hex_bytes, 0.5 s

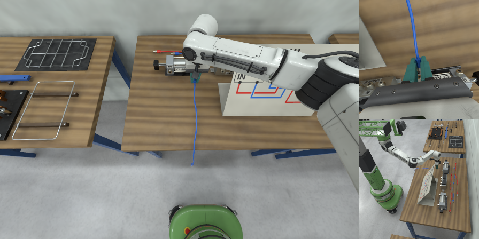R 71 501 397, 0 100 1, -100 0 -1, 14. Base. Head 0 69. Camera 1433, 0 93 36, 100 0 0

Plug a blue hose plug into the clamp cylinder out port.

7C079D89B80081E800FEC800800800800800
